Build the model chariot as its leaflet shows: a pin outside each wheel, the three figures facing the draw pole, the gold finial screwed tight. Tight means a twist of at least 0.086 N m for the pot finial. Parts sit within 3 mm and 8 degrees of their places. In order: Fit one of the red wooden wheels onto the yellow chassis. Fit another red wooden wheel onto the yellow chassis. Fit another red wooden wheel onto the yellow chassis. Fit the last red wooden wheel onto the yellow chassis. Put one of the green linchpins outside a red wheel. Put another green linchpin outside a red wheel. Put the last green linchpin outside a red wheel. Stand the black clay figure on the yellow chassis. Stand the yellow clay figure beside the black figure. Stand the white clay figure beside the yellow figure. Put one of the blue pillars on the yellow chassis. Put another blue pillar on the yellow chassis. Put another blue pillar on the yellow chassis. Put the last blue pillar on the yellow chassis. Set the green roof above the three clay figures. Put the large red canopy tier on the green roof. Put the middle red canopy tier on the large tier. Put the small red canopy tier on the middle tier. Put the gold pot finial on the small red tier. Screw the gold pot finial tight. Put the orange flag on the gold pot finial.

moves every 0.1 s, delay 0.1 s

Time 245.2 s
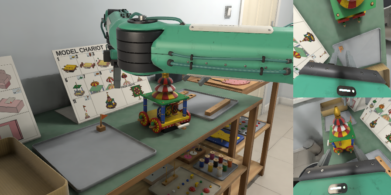C520 R546575503431554452443500582075e672537555 L475570474496600498520499402025e499521385

L483511495500481501500
L482511495501481501500
L483511494501482501500
L484514494500482501500
L487522495500485501500
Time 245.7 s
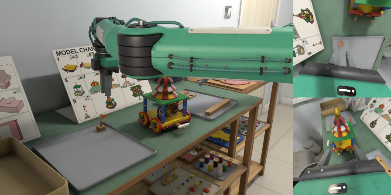C520 R546575503431554452443500582075e672536555 L465576472496600497553500415025e499524386

L490530496500488501500
L494530497500493501500
L498524498500497500500e503510506
L501513499
hold
